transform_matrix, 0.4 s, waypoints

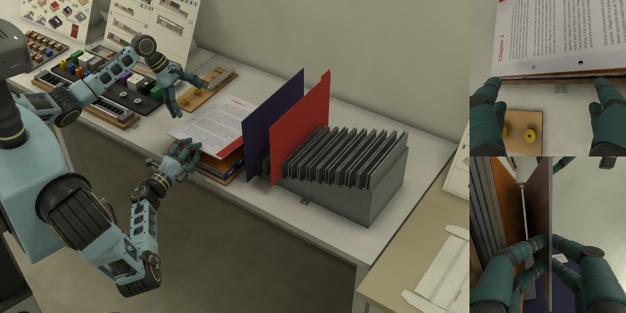R 529 84 78, 95 24 18, -18 -5 98, 0, tips 18 -7 130, 19 7 130, -19 7 131, -19 -7 130. L 635 259 96, 33 -44 -84, -94 -24 -24, 112, tips 19 66 131, 19 -66 131, -19 -66 131, -19 66 131. Base. Camera -123 -1065 1211, 42 61 -67, 79 -62 -7
right matrix: -0.246 -0.178 0.953 0.529 0.969 -0.045 0.242 0.084 0.000 0.983 0.184 0.078; gripper: 0.000; thumb: 0.018 -0.007 0.130; index: 0.019 0.007 0.130; middle: -0.019 0.007 0.131; ring: -0.019 -0.007 0.130
left matrix: 0.089 -0.941 0.326 0.635 -0.866 -0.235 -0.441 0.259 0.492 -0.243 -0.836 0.096; gripper: 0.112; thumb: 0.019 0.066 0.131; index: 0.019 -0.066 0.131; middle: -0.019 -0.066 0.131; ring: -0.019 0.066 0.131
base: 0.000 0.000 0.000

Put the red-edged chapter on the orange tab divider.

right matrix: -0.246 -0.054 0.968 0.528 0.969 -0.014 0.246 0.084 0.000 0.998 0.056 0.068; thumb: 0.019 0.013 0.120; index: 0.019 -0.031 0.097; middle: -0.019 -0.033 0.095; ring: -0.019 0.028 0.104
